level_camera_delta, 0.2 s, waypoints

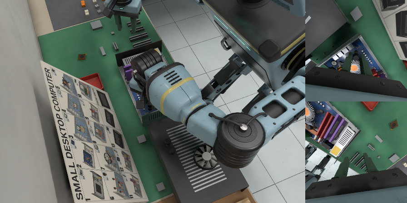R -108 684 720, 0 100 0, -96 0 26, 43. L -28 779 459, 0 100 0, -89 0 46, 23. Base. Camera 1641, -2 86 51, 100 2 0

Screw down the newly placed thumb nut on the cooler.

R500502500500500500500 L501503500500442500500
